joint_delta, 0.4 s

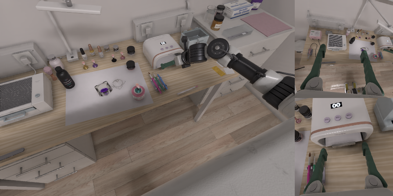R joints 59 44 -29 87 -43 -43 -104, 727 -426 54, 65 0 -76, 0 -100 0, 124. L joints 28 109 34 132 -62 5 -38, 542 404 496, 71 -17 -68, -15 -98 8, 124. Torso joints 421. Camera 194 -28 648, 51 -22 -83, -40 -92 0

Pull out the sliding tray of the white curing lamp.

R528468467416562528436465 L501499500500500500499500
